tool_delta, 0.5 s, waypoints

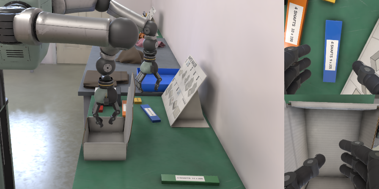R -123 621 1358, 1 100 0, -98 1 -18, 25, tips 0 -19 146, 23 21 148, 0 23 148, -23 20 148. L 57 626 1796, 0 100 0, 96 0 29, 66, tips 0 43 145, 23 -41 146, 0 -41 147, -23 -41 147. Base. Camera 758, 1 35 94, 100 -4 0

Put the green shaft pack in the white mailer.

R689522484499500439543t500476499i500520499m500518498r500523499 L499499499500500500501t500500500i500500500m500500500r500499500 B500500500
